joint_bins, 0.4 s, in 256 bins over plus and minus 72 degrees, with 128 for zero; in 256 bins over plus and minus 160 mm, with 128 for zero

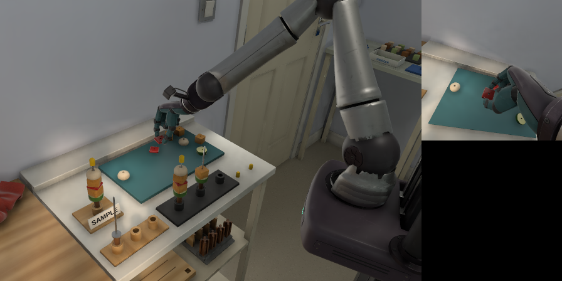R joints 37 38 38 109 -101 19 117, 604 -38 128, 16 27 -95, 87 -50 0, 16, tips 15 23 124, 16 66 125, 6 43 72, -10 41 64, -21 39 58. Torso joints 680. Camera 158 738 710, 29 -78 -55, -91 -40 9

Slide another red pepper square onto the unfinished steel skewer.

142 97 135 152 151 113 112 36 128 128 128 128 128 128 128 128 128 128 128 128 128 128 128 128
